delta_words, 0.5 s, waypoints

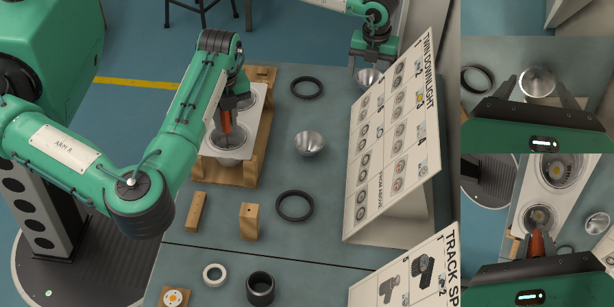R -69 923 929, 0 100 1, 94 0 33, 25. L 301 1016 1172, 0 100 0, 93 0 -36, 87. Base. Camera 1868, -5 74 67, 100 6 0

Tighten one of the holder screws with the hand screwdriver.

R down 2 away 1 cw 9 close 25 L right 0 B500500500
